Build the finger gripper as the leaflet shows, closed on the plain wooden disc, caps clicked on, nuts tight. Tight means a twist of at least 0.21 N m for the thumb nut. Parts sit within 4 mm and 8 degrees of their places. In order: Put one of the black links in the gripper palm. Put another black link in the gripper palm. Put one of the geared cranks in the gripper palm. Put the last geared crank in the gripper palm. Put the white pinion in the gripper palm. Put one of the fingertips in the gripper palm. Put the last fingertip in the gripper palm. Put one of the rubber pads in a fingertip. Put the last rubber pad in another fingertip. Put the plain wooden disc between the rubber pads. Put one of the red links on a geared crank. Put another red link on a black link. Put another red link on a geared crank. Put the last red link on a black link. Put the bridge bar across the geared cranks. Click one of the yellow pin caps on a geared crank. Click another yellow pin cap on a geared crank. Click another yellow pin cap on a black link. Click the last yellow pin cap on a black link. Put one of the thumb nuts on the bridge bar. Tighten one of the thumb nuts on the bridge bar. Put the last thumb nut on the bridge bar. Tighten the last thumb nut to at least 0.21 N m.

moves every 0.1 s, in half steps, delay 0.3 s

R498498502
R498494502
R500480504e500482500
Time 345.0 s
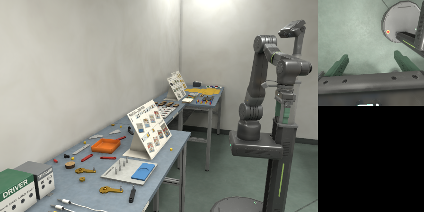C514 R643582518500600500519500598110e652497606

R500464504e500464500
R498452502e500456500
R498450502e500458500
R500452502e500458500
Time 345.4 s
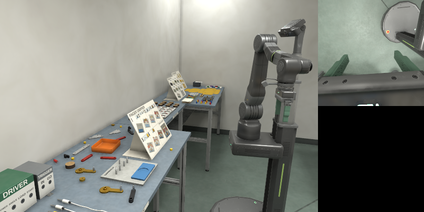C514 R643580518500600500519500598110e652496606

R500464502e500458498
R498480502e500468496
hold
hold
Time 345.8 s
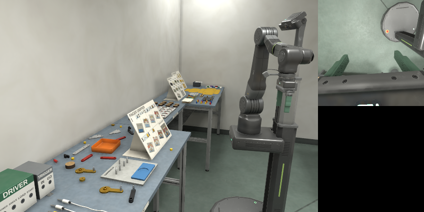C514 R643568518500600500519500598110e652486607

hold
hold
hold
B502502499
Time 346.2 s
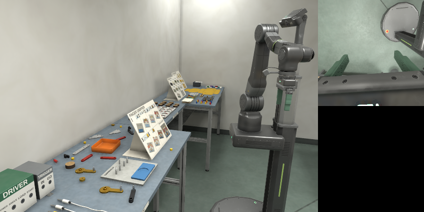C514 R643567518500600500519500598110e652482606

B507507498
B514514496
B521521494
B528527493
B533532491
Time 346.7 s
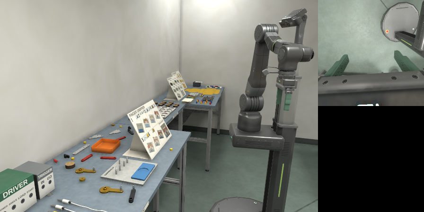C514 R641567517500600500519500598110e651482605

B538537490
B542541488
B546544487
B548546487
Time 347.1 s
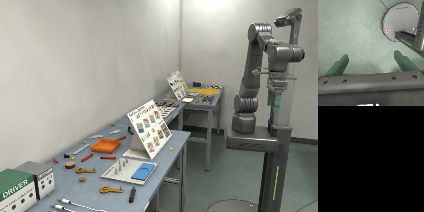C514 R625567509500600500521500598110e637482597

B548547487
B548547487
B547546487
B545543488
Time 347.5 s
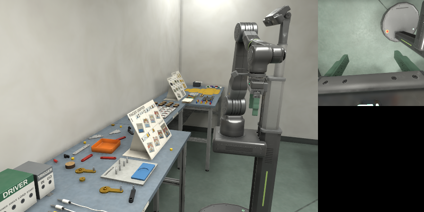C514 R597567495500600500525500597110e613482583

B542540488
B537536489
B532532491
B526526493
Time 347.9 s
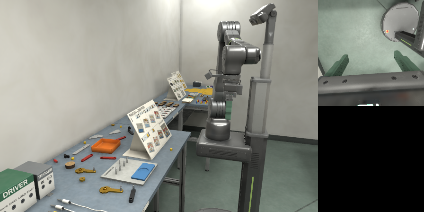C514 R568567482500600500529500596110e587482569

B520520495
B514513496
B507506498
hold
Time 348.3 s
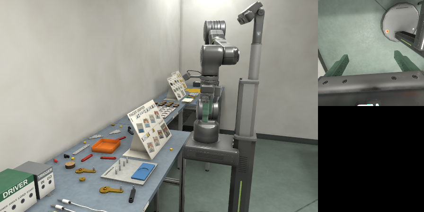C514 R546567474500600500531500595110e568482561

hold
hold
hold
R498500502
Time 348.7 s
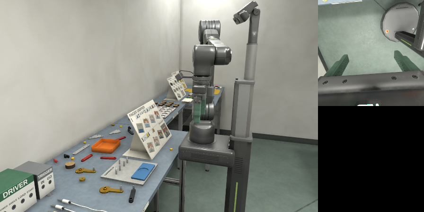C514 R541567472500600500532500595110e563482559

hold
hold
R478474504500484500460
R454452506500466500460
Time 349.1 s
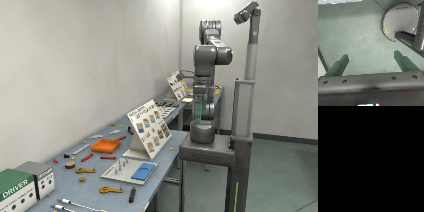C514 R542567472500600500532500595110e563482558

R424458509500444500460
R399478511500424500460
R387498512500414500466
R387512514500412500500
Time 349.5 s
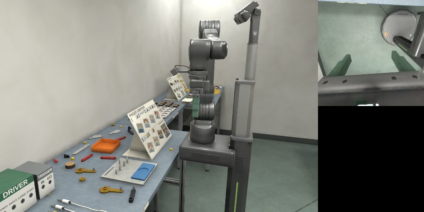C514 R535561473500600500514500599087e562482559

R389528514500414500500
R391544512500416502500
R397566511500420502500
R407586510500426502500
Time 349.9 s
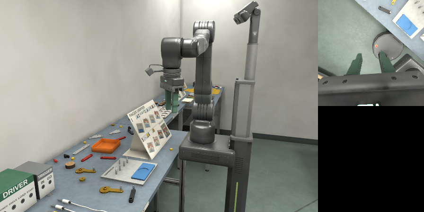C514 R514561475501600500459500591042e556483555

R420600509500436500500
R432610508500448500500
R446616507498458502500
R458622506498466502500
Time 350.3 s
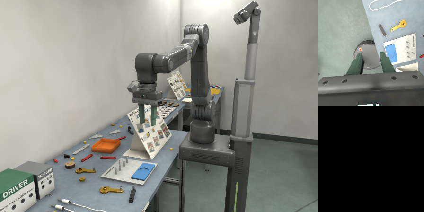C514 R489577477501600500412500547042e546487546

R468624505498472502500
R474628504500478502500
R480628504500484502500
R486628503500488500500
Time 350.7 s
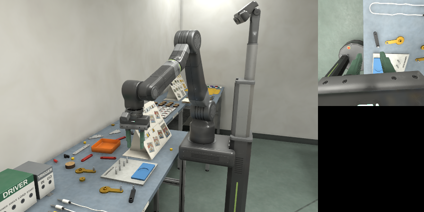C514 R478600478501600500402501520042e534495535

R492624503498492500500
R496618502498496502500
R498594502
R500566502
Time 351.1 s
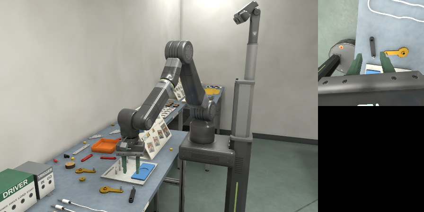C514 R473631478501600501400501506042e524506523

R500532502500498500500
hold
hold
R502498502
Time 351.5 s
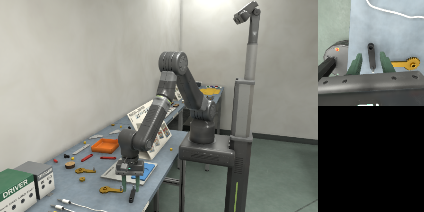C514 R472650478500600500400500505042e517518514

hold
hold
R502498502
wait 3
R500522500500502500500
R500544500
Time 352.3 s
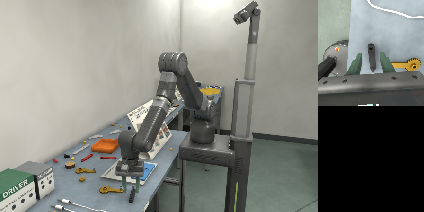C514 R473650478500600500400500504042e517518514

R500548500
R500536502
R500518502
R500504502
